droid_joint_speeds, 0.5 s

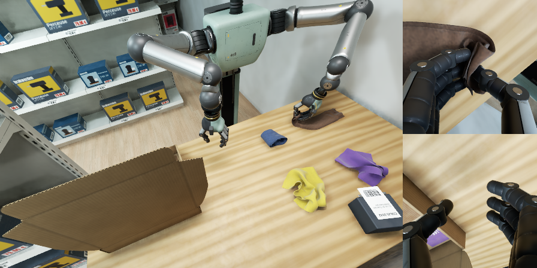R joints 126 52 -128 108 -76 18 81, 502 -331 185, 0 0 -100, 50 87 0, 45, tips 0 -32 145, 23 31 147, 0 31 147, -23 30 147. L joints 105 46 -126 110 -57 18 -162, 439 207 49, -21 -23 -95, -66 -69 31, 5, tips 0 10 144, 23 -8 146, 0 -13 147, -23 -8 145. Torso joints 735. Base. Camera 983 -494 805, -65 15 -74, 35 93 -12

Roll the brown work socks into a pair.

[0.00, 0.00, 0.00, 0.00, 0.00, 0.00, 0.00, 0.64, 0.000, 0.000, 0.000, 0.000, 0.000, 0.000, 0.000, 0.000, 0.000, 0.000, 0.000, 0.000, -0.15, -0.01, -0.05, -0.49, 0.09, 0.66, -0.30, 1.00, 0.000, -0.003, -0.001, 0.000, 0.000, 0.000, 0.000, 0.000, 0.000, 0.000, 0.000, 0.000, 0.000, 0.000, 0.000, 0.000]
